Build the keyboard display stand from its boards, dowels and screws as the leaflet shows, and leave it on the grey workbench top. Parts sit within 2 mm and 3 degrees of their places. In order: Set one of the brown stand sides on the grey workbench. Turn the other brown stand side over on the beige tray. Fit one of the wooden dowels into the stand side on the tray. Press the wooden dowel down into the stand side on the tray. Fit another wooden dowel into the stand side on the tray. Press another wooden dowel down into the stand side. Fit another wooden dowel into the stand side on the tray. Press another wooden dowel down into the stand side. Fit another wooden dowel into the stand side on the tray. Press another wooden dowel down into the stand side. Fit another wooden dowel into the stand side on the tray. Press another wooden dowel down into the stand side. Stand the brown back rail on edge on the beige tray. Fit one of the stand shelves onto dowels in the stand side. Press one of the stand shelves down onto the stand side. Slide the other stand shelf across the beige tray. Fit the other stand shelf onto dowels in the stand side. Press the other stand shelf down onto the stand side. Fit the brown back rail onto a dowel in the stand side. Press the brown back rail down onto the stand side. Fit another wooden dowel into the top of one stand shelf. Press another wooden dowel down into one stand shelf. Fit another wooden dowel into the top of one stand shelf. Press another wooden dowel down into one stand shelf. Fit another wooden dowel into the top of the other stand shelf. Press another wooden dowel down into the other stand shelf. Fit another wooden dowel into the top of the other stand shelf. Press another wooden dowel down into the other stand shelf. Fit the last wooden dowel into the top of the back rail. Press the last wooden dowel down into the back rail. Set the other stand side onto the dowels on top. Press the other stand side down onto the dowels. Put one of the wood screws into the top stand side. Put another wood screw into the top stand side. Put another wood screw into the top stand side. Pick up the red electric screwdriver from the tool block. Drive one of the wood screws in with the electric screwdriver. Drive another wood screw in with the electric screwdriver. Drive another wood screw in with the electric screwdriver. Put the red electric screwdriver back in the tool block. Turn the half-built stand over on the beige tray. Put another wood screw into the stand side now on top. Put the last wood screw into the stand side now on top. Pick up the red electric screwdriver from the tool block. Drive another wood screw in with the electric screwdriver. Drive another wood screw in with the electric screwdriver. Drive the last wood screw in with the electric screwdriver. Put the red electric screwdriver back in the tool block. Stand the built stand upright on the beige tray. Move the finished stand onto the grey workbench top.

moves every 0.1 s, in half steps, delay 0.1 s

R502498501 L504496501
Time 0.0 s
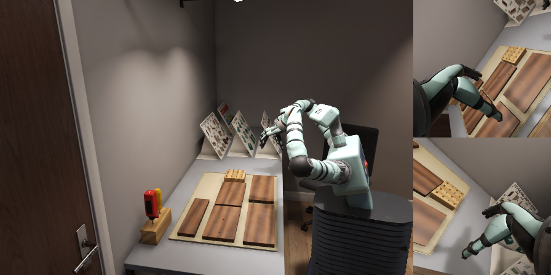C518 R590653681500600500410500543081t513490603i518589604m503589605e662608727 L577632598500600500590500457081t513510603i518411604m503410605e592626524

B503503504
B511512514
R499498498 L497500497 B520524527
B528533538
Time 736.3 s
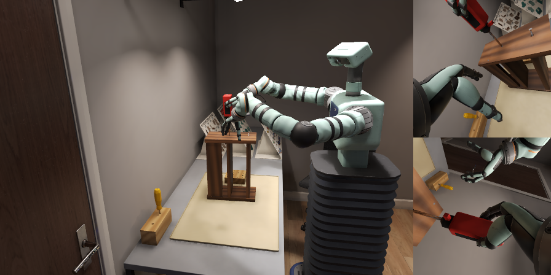C518 R526580618422552535453488413034t498518602i519561605m503566605e604575687 L525607572497600505562505422081t512511603i518413605m504410606e583583495

hold
hold
R503496503t518550471i498465483m501477492
R501490504t516545478i498468487m501480494
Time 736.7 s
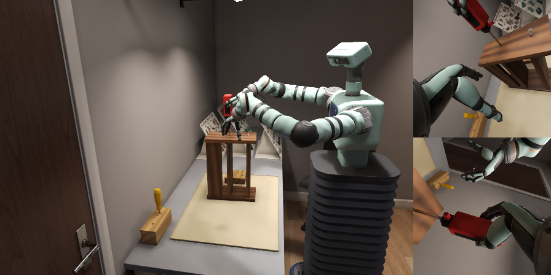C518 R526580618422552536452489413034t499517602i519561605m503566605e604575686 L526606572497600505562506422081t512511603i518413605m504410606e583582494

R501482504t514540484i498473490m500482495
R506474502t512533489i498477493m499485496
R508466500t511528492i498481495m499487497
R508456500t510526493i499482495m499488497
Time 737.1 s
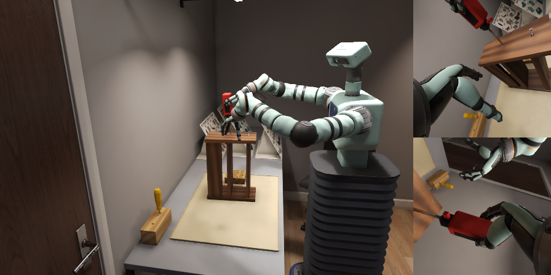C518 R526577618423552536452489413035t500517603i519562605m504566606e603573686 L525607572497600505562505422081t512511603i518413605m504410606e583582494

R515446500499502502500t508524494i499483496m500489497
R523444498497504503500t505523494i499484496m500490497
R540446497497504503500t504523495m500491498
R556454495495504503500t503522495i499485497
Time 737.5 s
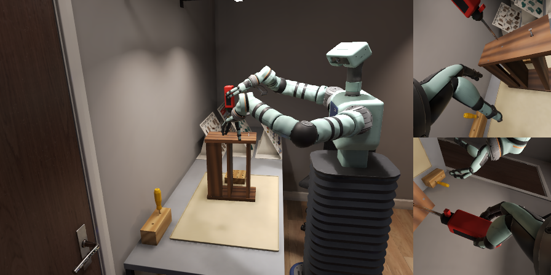C518 R528567618423552537451488414036t502515603i519562605m504565606e604567685 L525606572497600505562506422081t512511603i518413605m504410606e583582494

R568468497494504505500t503521496i499486497e515472513
R574484494494506505500
R573506494495506503500
R564524494495506503500t504521496i498488497m500492498
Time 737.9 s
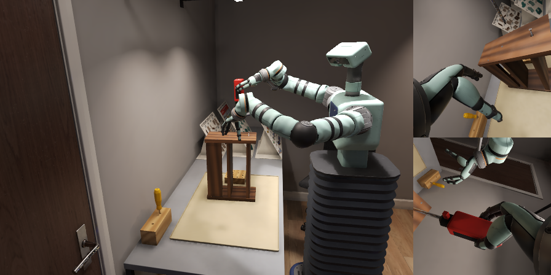C518 R542561616422551538448483416036t500515603i519561605m504565606e607561687 L526607572497600505562506422081t512511603i518413605m504410606e583583494

R545536496495504503500
R527540500
R514534502498502499500
R506524500
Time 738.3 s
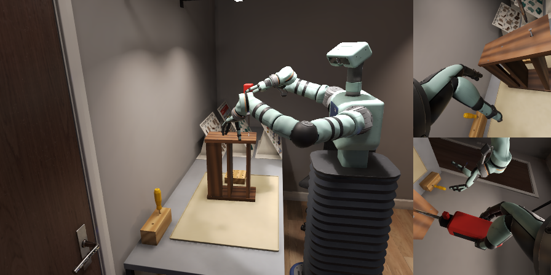C518 R552569615422550538446479418036t499515603i519561605m505565606e608564690 L525607572497600505562506422081t512511603i518413605m504410606e583583494

R504512499
hold
hold
hold
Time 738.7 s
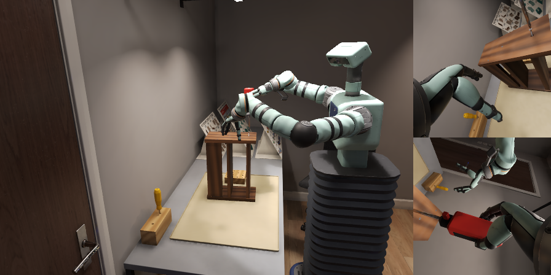C518 R552572615423551539446479419035t499515603i519561605m505565606e607565690 L525607572497600505562506422081t512511603i518413605m504410606e583583494

R504496501502500501500
R504498501504500501500
R504500499506500502500
R504498499506500502500
R504496499
